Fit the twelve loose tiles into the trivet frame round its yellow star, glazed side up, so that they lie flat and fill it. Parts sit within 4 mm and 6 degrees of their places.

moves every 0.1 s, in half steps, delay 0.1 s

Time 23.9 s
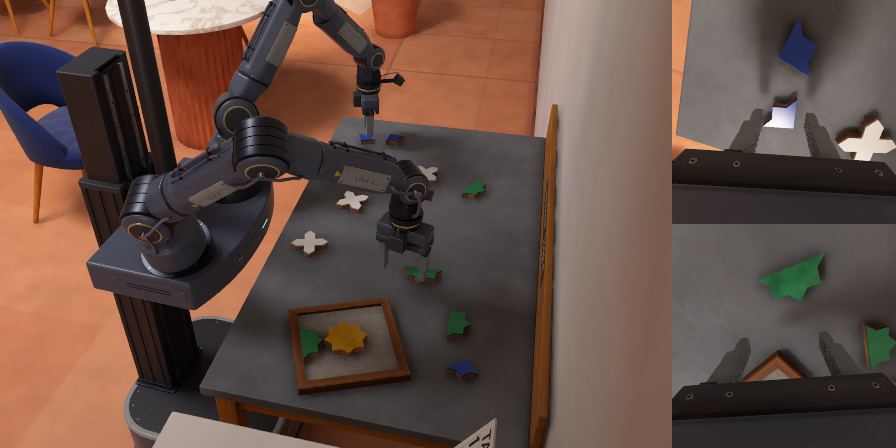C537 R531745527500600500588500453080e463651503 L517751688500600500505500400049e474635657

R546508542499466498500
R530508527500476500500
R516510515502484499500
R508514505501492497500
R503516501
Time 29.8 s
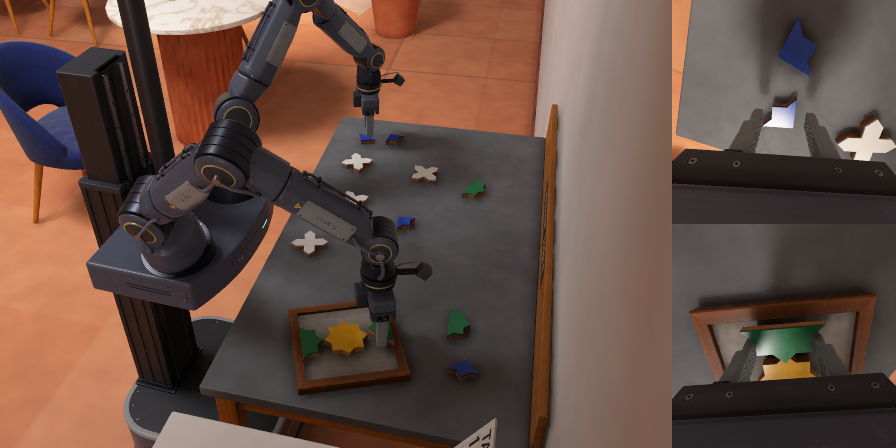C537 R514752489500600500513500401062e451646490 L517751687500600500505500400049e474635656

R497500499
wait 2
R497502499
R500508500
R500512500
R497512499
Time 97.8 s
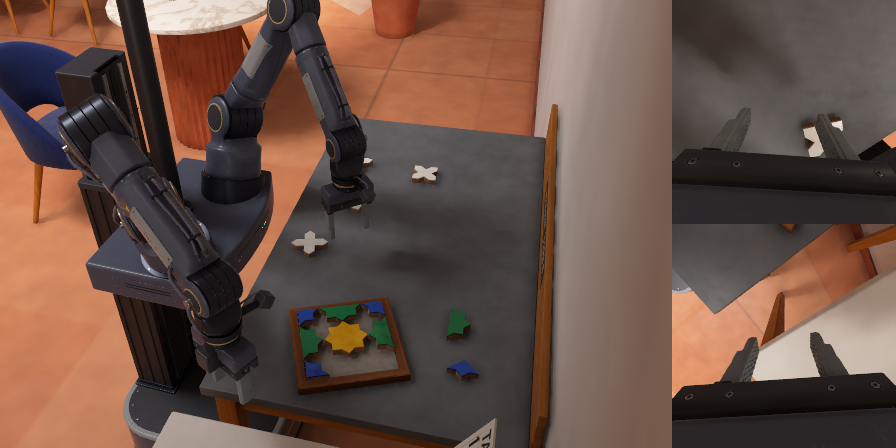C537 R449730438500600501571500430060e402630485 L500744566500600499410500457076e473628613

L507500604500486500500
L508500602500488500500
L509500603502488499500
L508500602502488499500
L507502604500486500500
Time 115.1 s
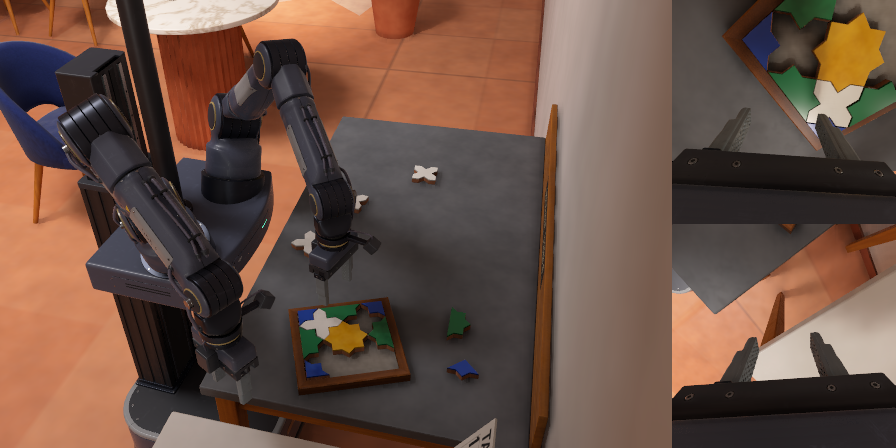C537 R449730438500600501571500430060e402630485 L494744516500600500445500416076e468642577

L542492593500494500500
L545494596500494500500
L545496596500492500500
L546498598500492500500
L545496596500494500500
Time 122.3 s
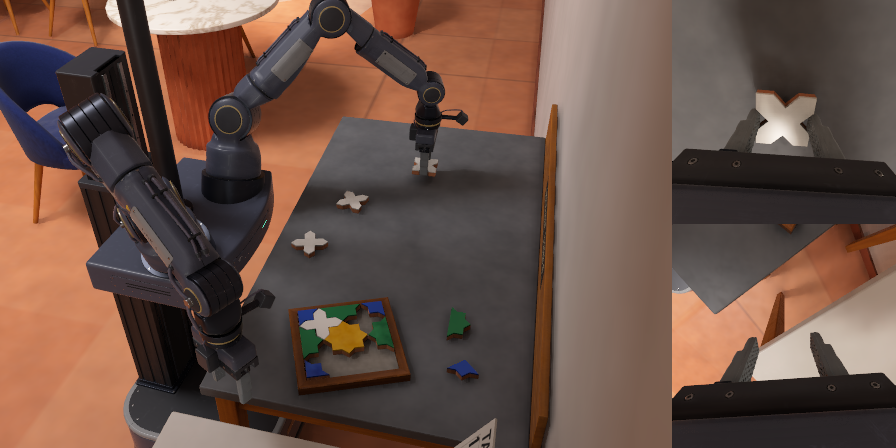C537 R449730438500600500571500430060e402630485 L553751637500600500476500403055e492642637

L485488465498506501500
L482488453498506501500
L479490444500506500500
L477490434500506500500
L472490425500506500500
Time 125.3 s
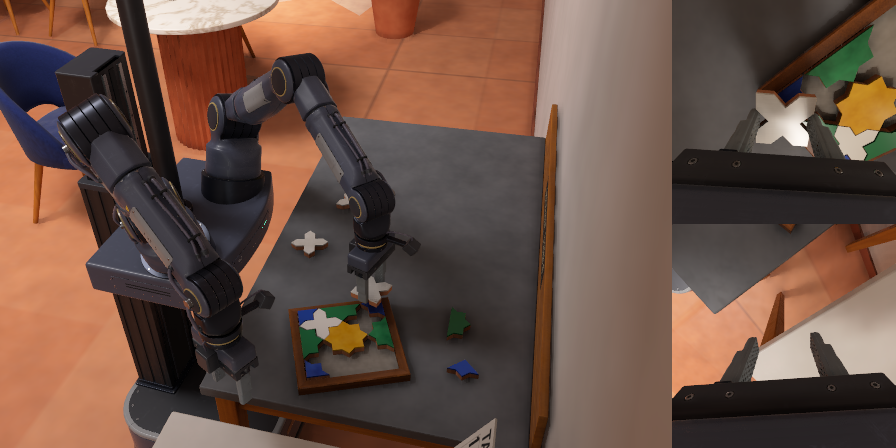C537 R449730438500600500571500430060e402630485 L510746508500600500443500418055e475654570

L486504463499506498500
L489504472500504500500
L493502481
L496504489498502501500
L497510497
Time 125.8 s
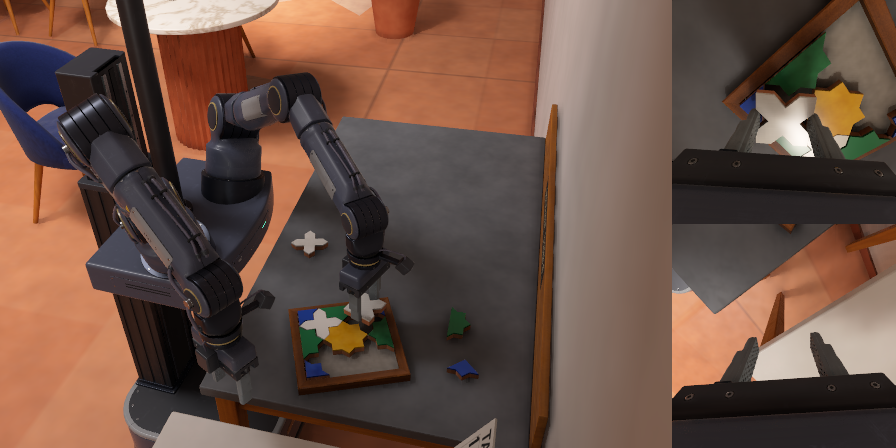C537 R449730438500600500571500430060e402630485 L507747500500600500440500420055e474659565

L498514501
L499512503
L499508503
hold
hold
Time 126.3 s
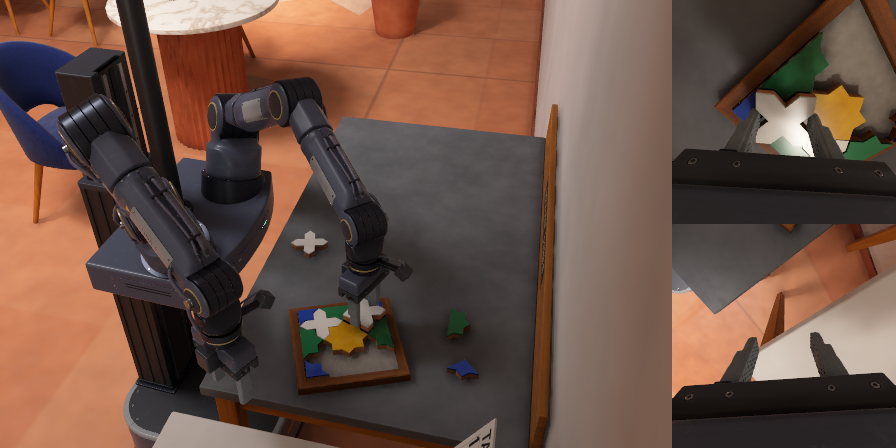C537 R449730438500600500571500430060e402630485 L507750499500600500439499421055e474661564

hold
hold
hold
L500498504
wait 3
L498500501502500499500
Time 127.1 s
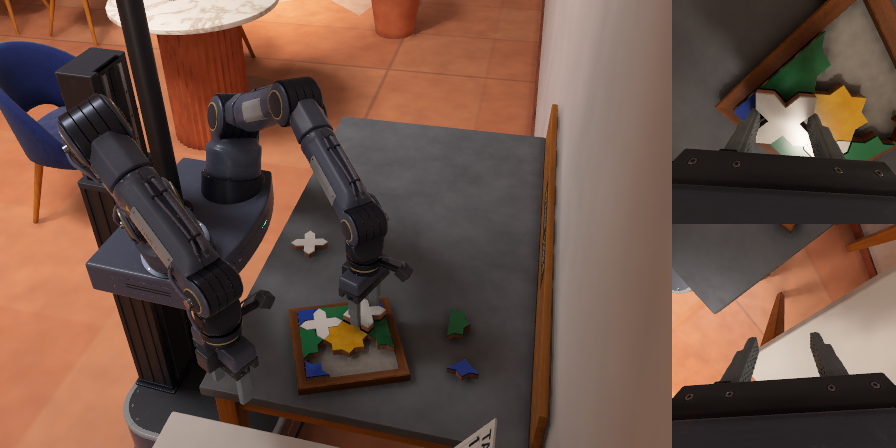C537 R449730438500600500571500430060e402630485 L507750500500600499439499421055e474661564

hold
L499502503
L499502503
L499502503
hold
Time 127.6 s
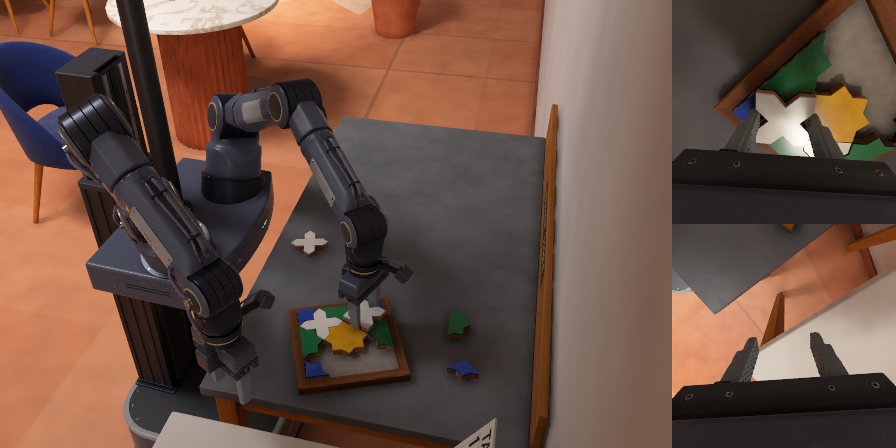C537 R449730438500600500571500430060e402630485 L507751499500600500439500421055e474662564

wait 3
L499498503
L499500503
L499502503
hold
L499502503
L499504503
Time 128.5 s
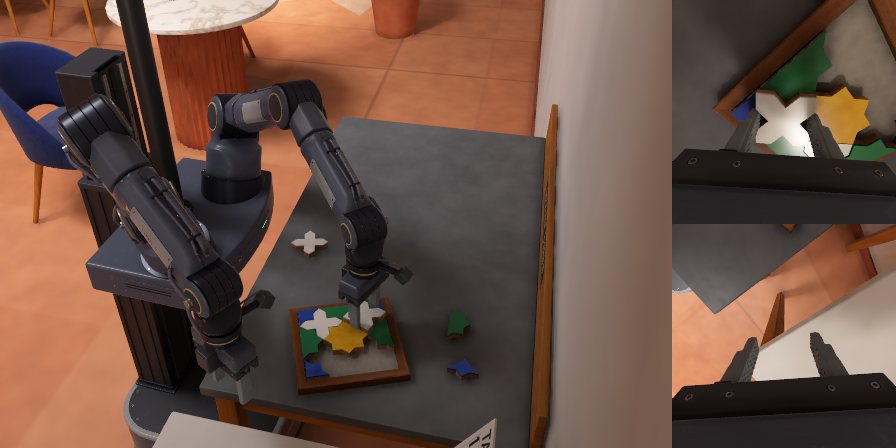C537 R449730438500600500571500430060e402630485 L507752499500600500439500421055e474662564

hold
hold
hold
L499498503500500500514
L499498503500500500511
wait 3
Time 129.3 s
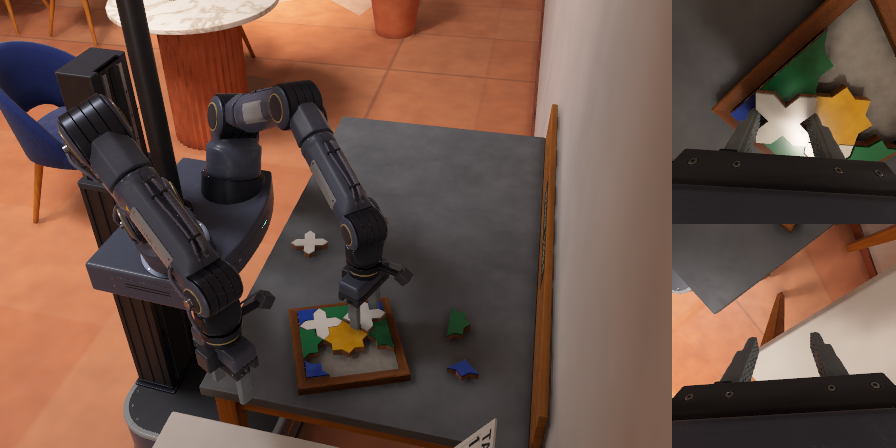C537 R449730438500600501571500430060e402630485 L507752499500600500439500421063e475662564

hold
hold
hold
L499494503
L499488503
L499478503
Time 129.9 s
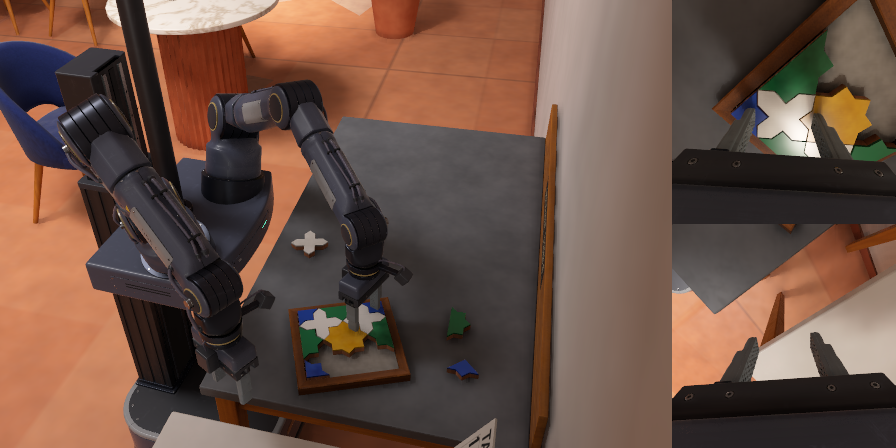C537 R449730438500600500571500430060e402630485 L507752500500600500439500421066e474662564

L497474503500500500540
L498480507499500498540
L501490513499498498540
L504494522500498500540
L505494530500496500526
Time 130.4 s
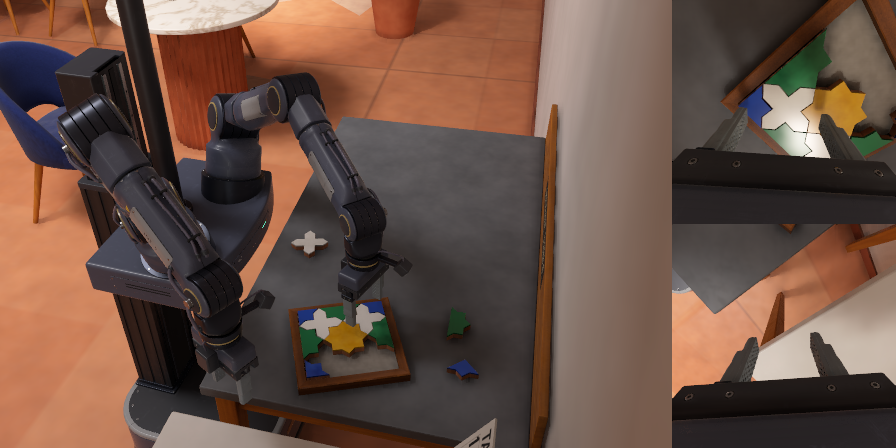C537 R449730438500600501571500430060e402630485 L507748502500600500440501420098e474658566

L507492540500496500500
L508488550500494500500
L511486562500494500500
L512484570500494500500
L514484582500494500500
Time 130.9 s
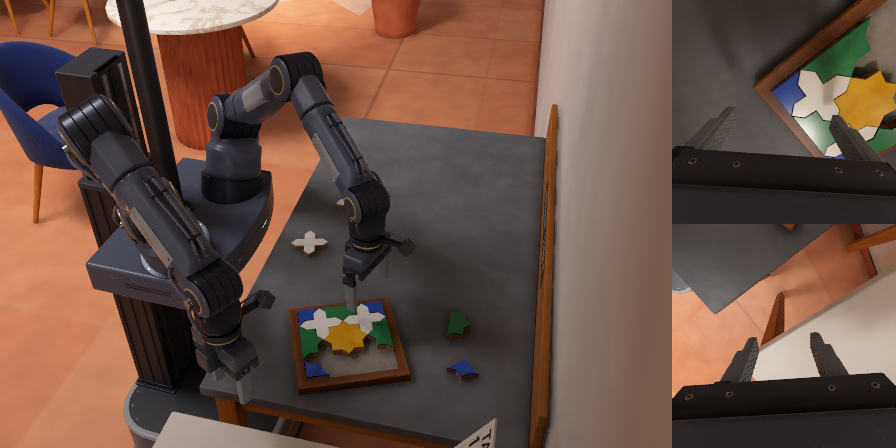C537 R449730438500600501571500430060e402630485 L509745514501600500443501418110e475651572

L517484590500494500500
L517482596500494500500
L516482599500492500500
L516480599500492500500
L519480600500494500500
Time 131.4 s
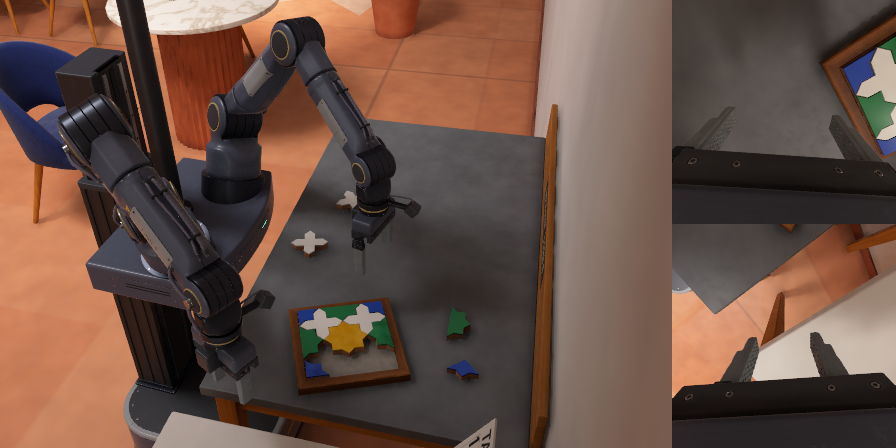C537 R449730438500600501571500430060e402630485 L514741538501600500449500414110e476639589

L518482598500494500500
L519482602502494499500
L519482600503494501500
L517482601501492502500
L517482601500492500500
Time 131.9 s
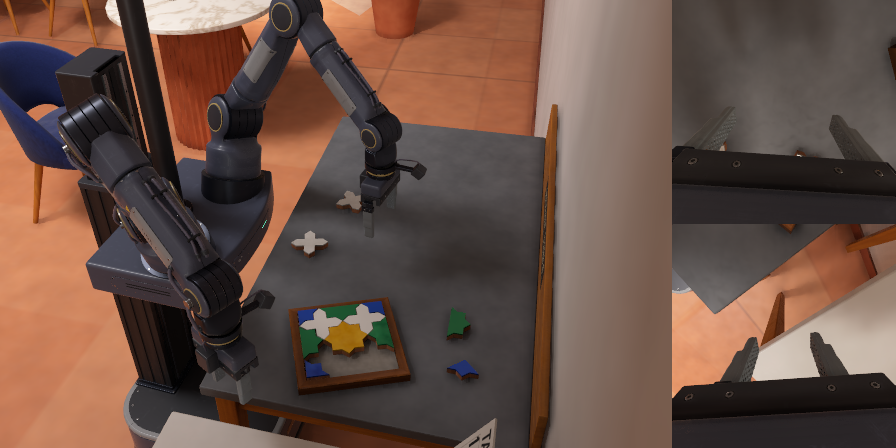C537 R449730438500600501571500430060e402630485 L519737564500600500454500411110e475631606

L519482602500494500500
L518482598500494500500
L518482598500492500500
L519482600502492499500
L519482602502494499500
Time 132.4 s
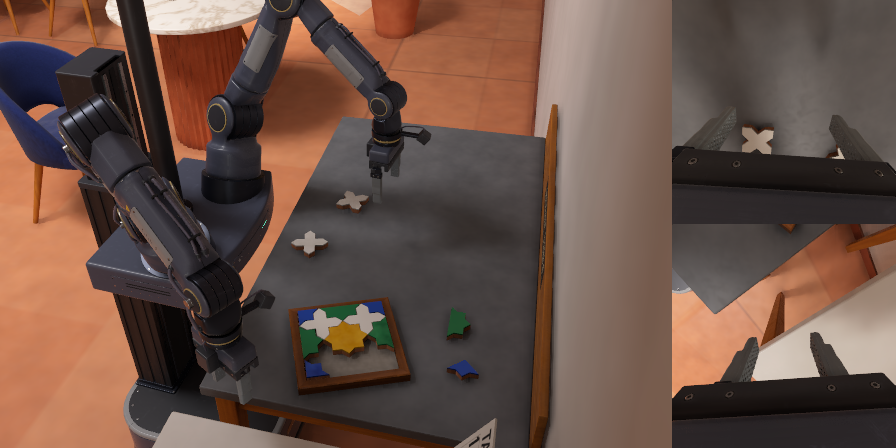C537 R449730438500600501571500430060e402630485 L524732590501600500460500408110e471626623

L519482600500494500500
L518484598500494500500
L518484598500494500500
L517482596500492500500
L518482598500492500500
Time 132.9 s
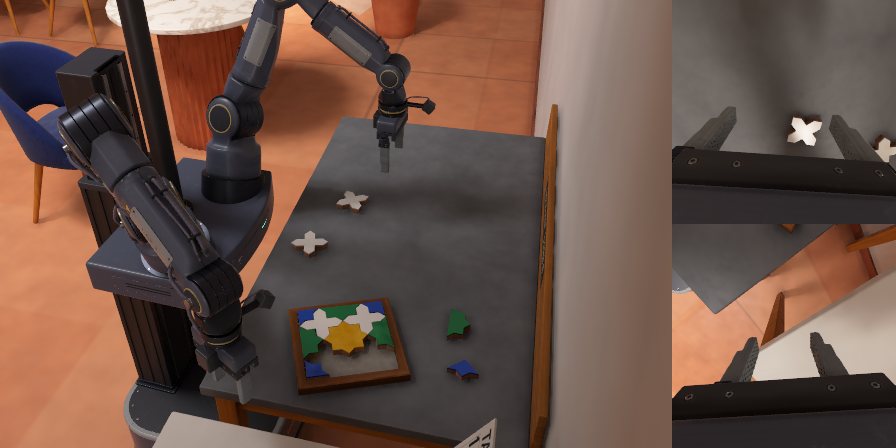C537 R449730438500600501571500430060e402630485 L530727618501600499466500406110e467625637

L516482592502494499500
L513482585502494499500
L512484577500494500500
L510486565500494500500
L509488557500494500500
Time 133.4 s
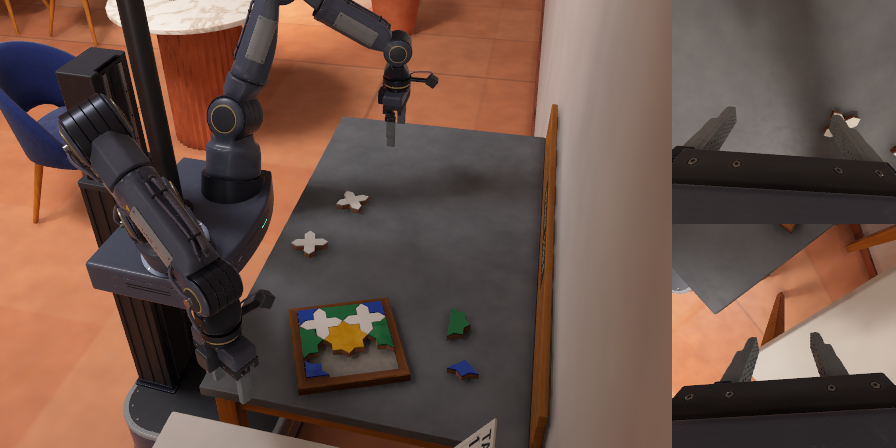C537 R449730438500600500571500430060e402630485 L533723638501600500471500404110e465625642

L505492543500494500500
L505494535
L504496522502498499500
L501496515502498499500
hold
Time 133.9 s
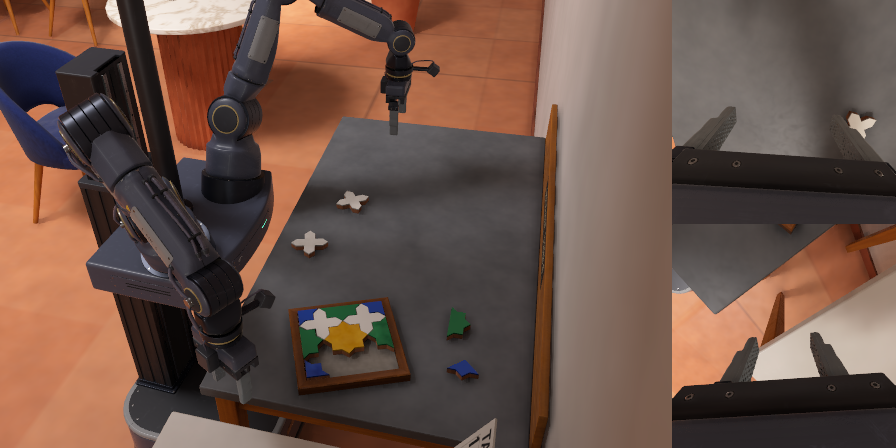C537 R449730438500600500571500430060e402630485 L535722647501600500474500403110e466626644

hold
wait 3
L500500500
hold
L498500501
hold
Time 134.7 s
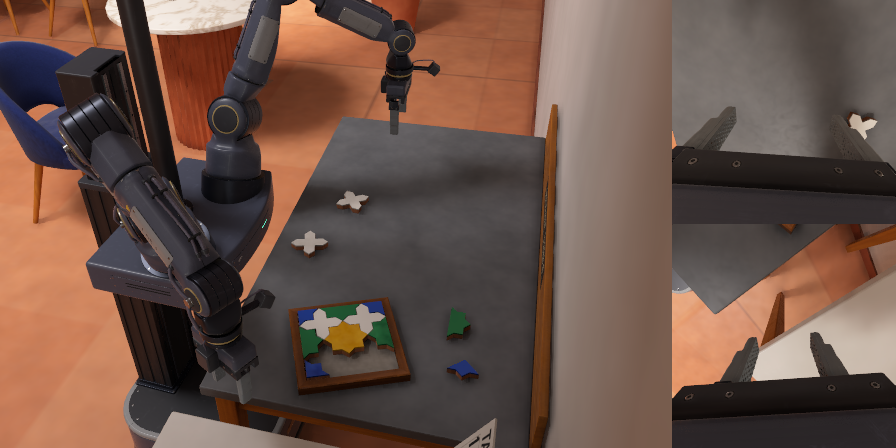C537 R449730438500600500571500430060e402630485 L535722648501600500475501403110e466626644

hold
B500500501
B500500511
B500500528
B500500545
B500500555
B500500554
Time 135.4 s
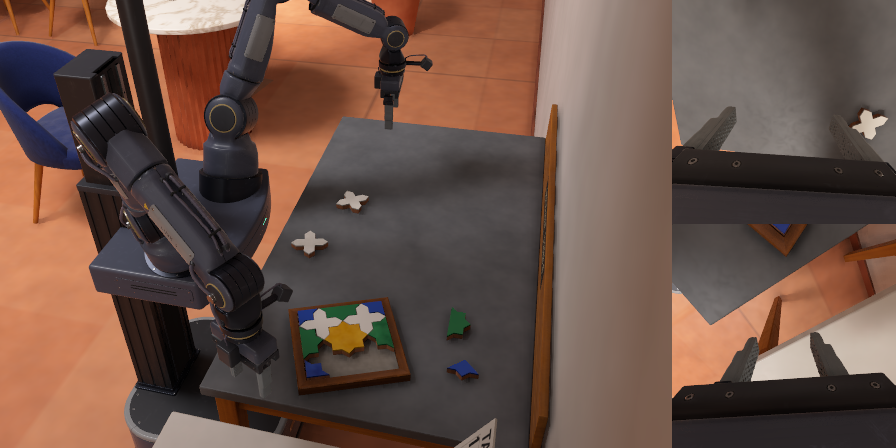C537 R459730442500600501576500436060e409630485 L529722657501600501482501402110e461626649

B500500545
B500500531
hold
hold
hold
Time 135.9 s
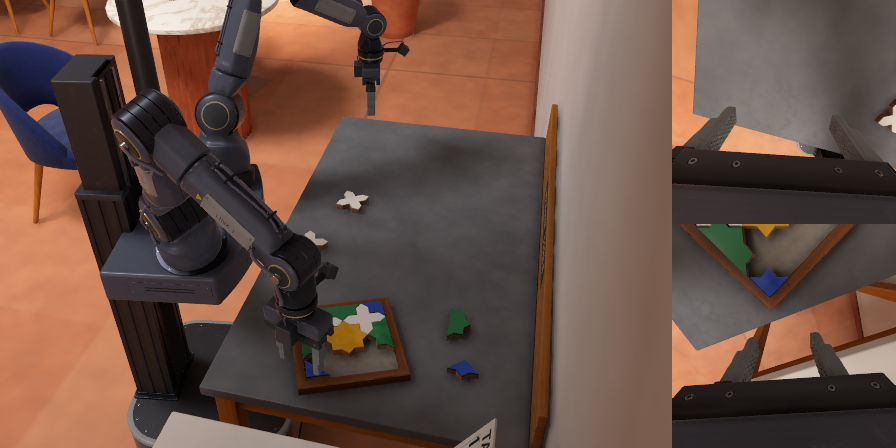C537 R478730451500600500584500447060e422630487 L518722674501600500495500400110e451626656

hold
R507496503500502500488
R517494504498506500500
R533498507498510500500
R548504511500512500500
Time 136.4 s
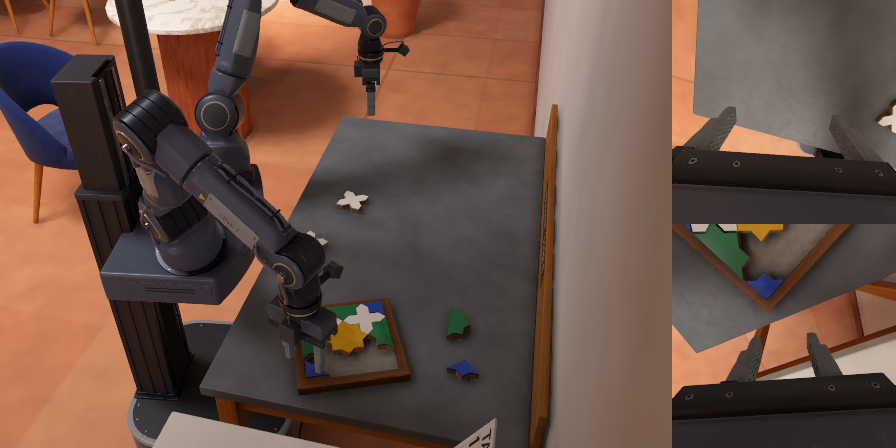C537 R482730451500600500582500443048e424630486 L518722674501600501495501400110e451626656

R567510514500514500500
R580514518500516500500
R588516521500518498500
R590518521500518498500
R592520522500516498500
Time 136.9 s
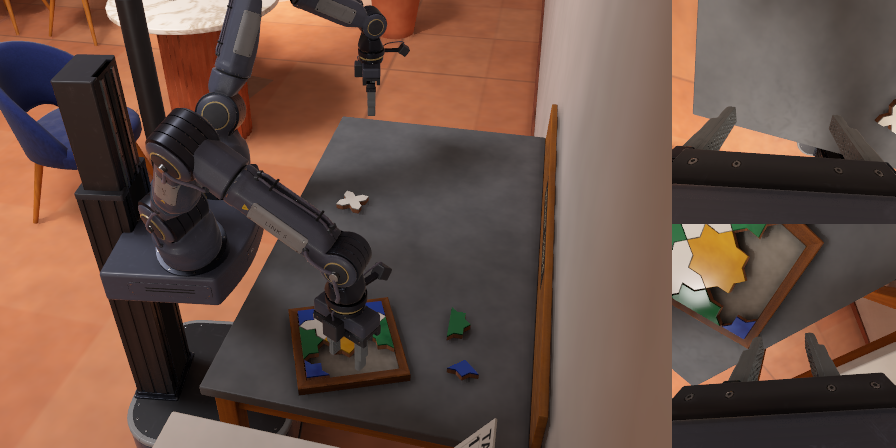C537 R501733455500600500574500432048e435636482 L518722674501600501495501400110e451626656

R592520520500516500500
R592520520500516500500
R590522521500516498500
R588522521500516498500
R590524521500516498500
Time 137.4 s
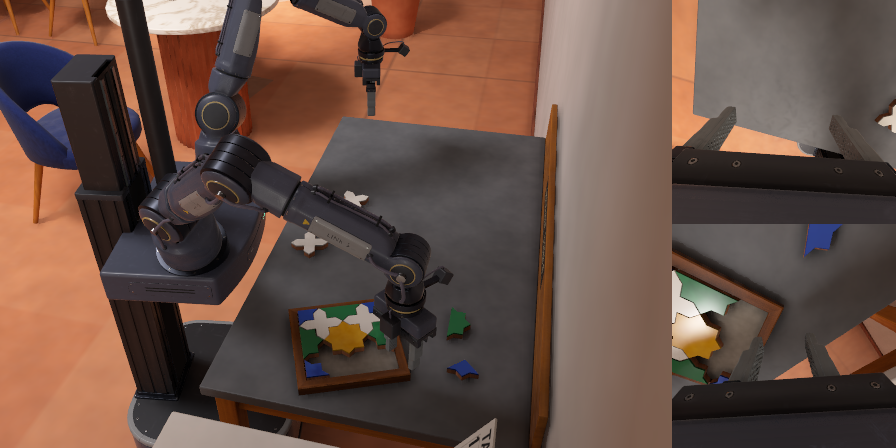C537 R526739461500600500563500422048e455648482 L518722674501600501495501400110e451626656

R588524519498516498500
R586524517498516500500
R571520513500516500500
R559520513500516498500
R538514508500512498500
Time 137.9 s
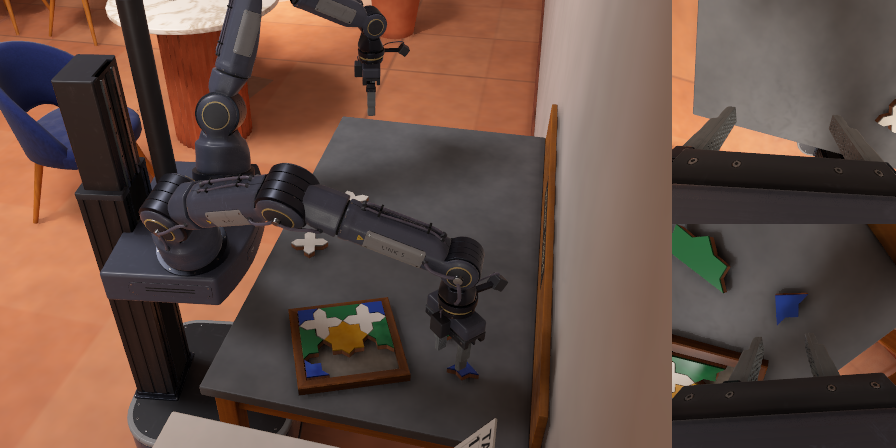C537 R548746465499600500550500414048e474665487 L518722674501600501495501400110e451626656

R523510507
R509512503500502498500
R502514502
R498512500
R498508500500500500500
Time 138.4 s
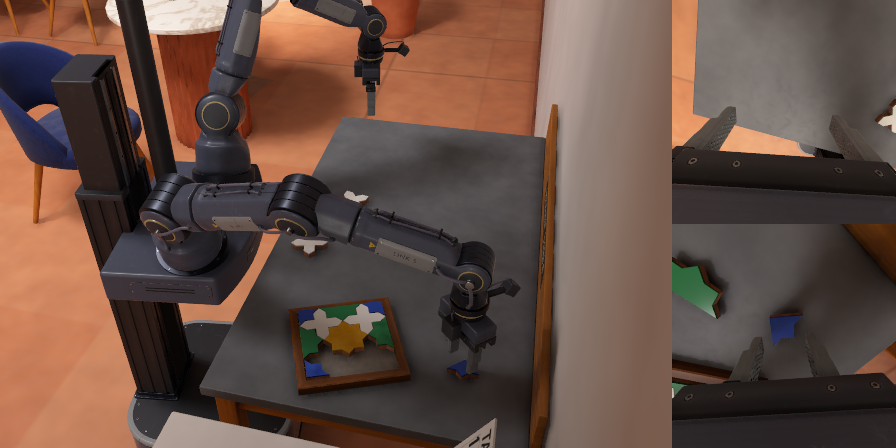C537 R552749467500600500547500412048e479672489 L518722674501600500495501400110e451626656

hold
R498500500
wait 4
R498496500
hold
hold
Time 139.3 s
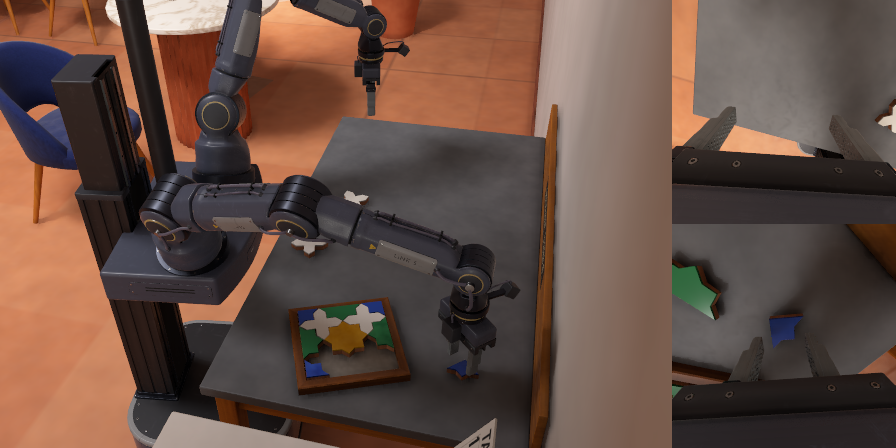C537 R552750467500600500547500411048e479673489 L518722674501600500495501400110e451626656

R498498502
hold
R498500500
R496508501
R496518501500502500500
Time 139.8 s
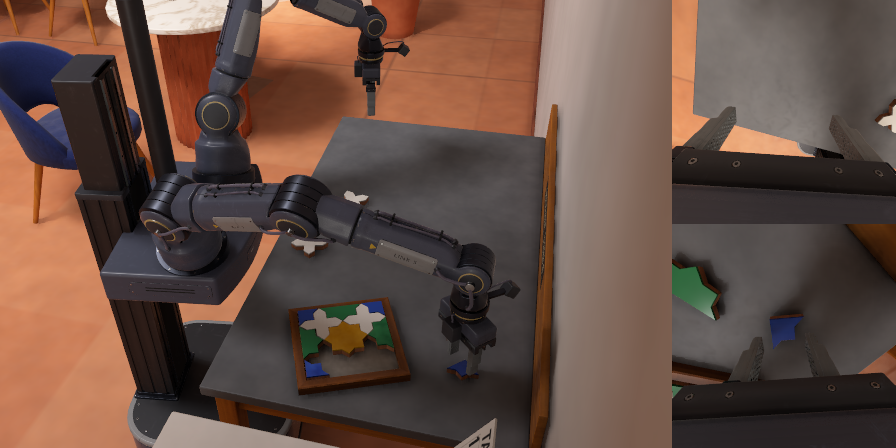C537 R552751467500600500547500412048e479673489 L518722674501600500495501400110e451626656

R494524501
R494526501
R496524501
R498520500
R498512500
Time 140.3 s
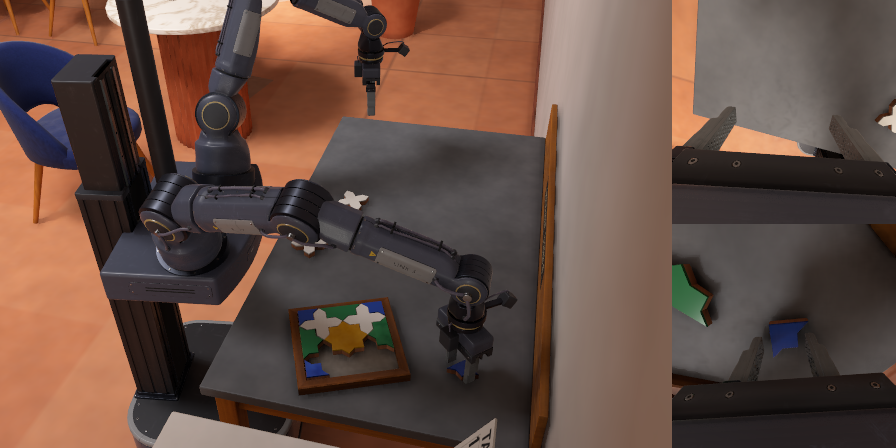C537 R552757467500600500546500411048e480675488 L518722674501600500495501400110e451626656

R498504500
hold
hold
R498498500500500500471
hold
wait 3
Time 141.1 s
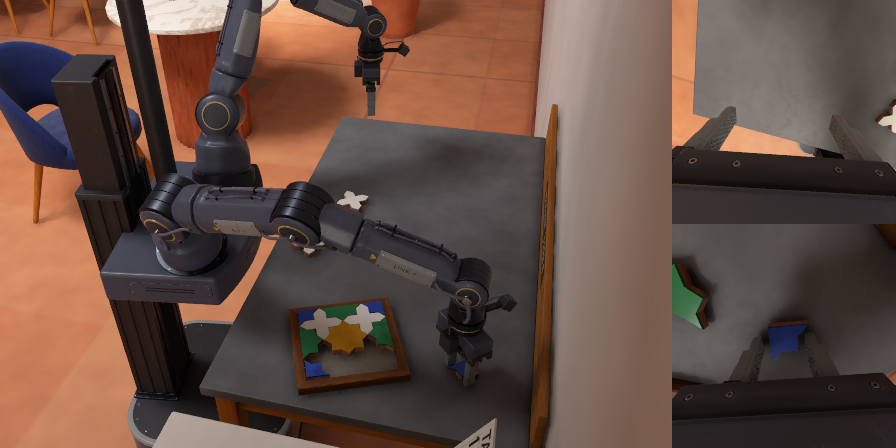C537 R552758467500600500546500411037e480676488 L518722674501600500495501400110e451626656

hold
hold
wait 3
R498490500
R498480500
R498466500
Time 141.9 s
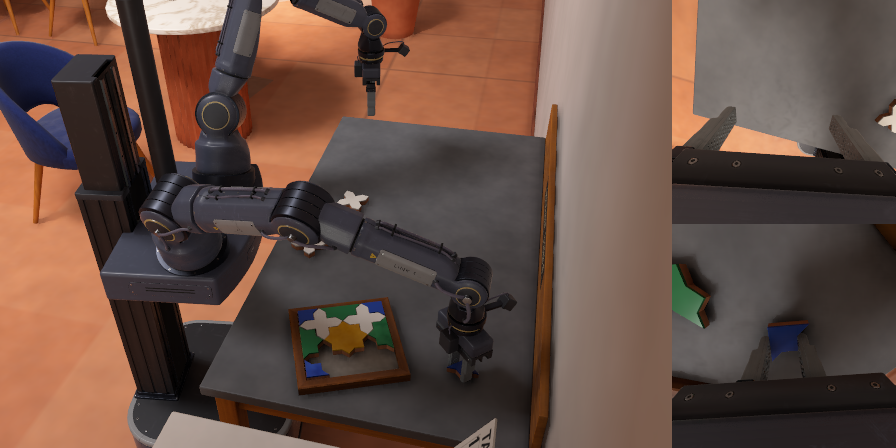C537 R552757467500600500546500411030e480675488 L518722674501600501495501400110e451626656

R498458502
R496468503500504500500
R494482501500508500500
R490492502500514500500
R488492502500520500500
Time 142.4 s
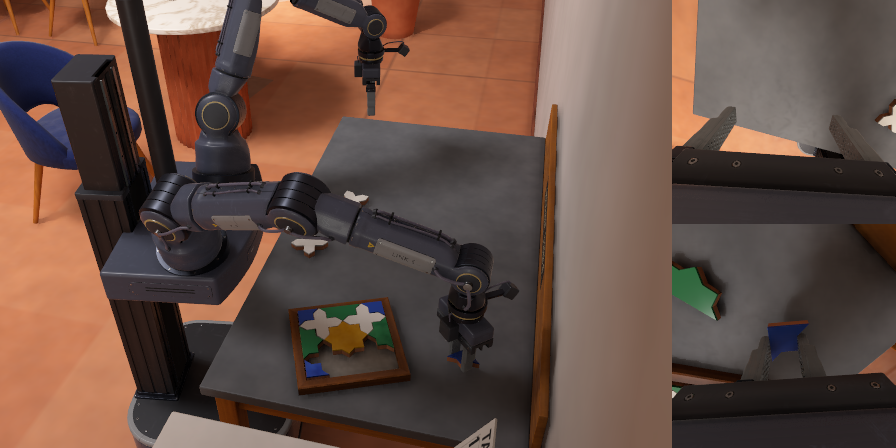C537 R551750467500600500542500409030e479671489 L518722674501600500495501400110e451626656

R486492502500528500500
R482492503500534500500
R479492505500538500500
R477492506500538500500
R474494504500538500500
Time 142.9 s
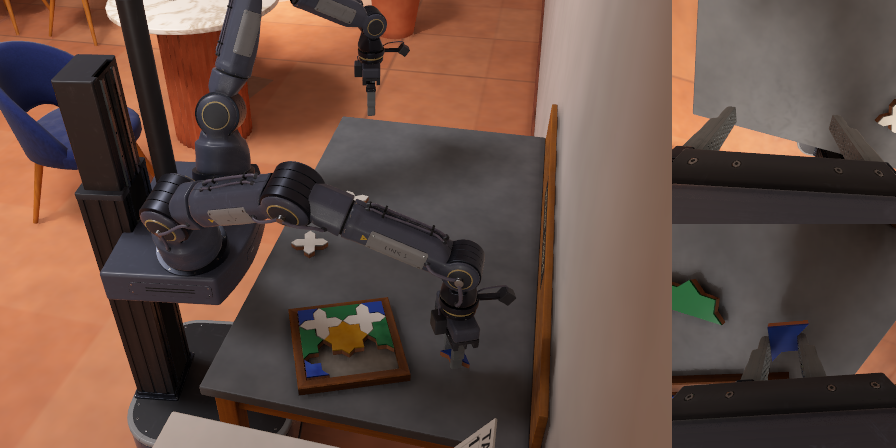C537 R547749468500600500514500401030e476666489 L518722674501600500495501400110e451626656

R472492504500538500500
R472494504500536500500
R471494507500538500500
R471494507500538500500
R473494506500536500500
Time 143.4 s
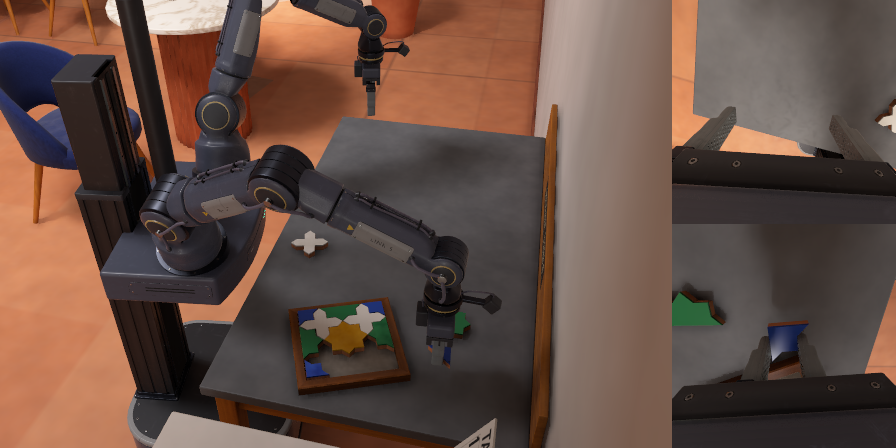C537 R539747469500600500476500403030e471657490 L518722674501600500495501400110e451626656

R473496506500538500500
R472496504500538500500
R470496505500538500500
R471496507500538500500
R473498506500536500500e484484500
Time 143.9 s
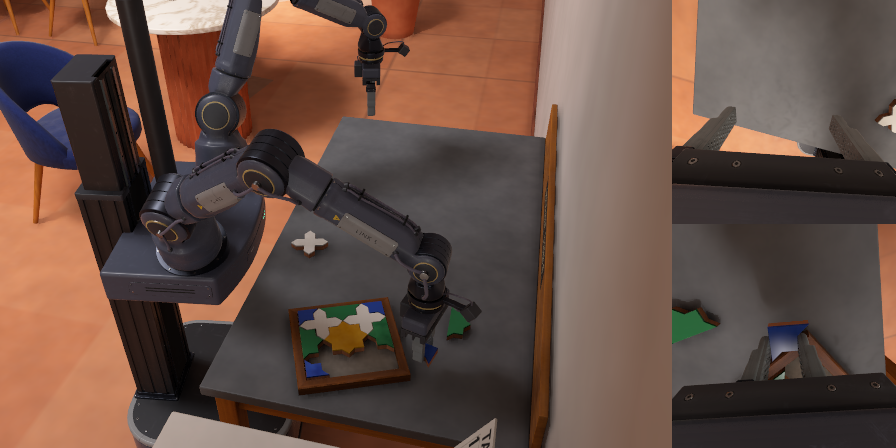C537 R532747471500600500444499417030e467650492 L518722674501600501495501400110e451626656

R473498506500538500500e484484500
R470498505500538500500e486482504
R473498506502538500500e489482510
R470500505500538500500e489484510
R473498506500536500500
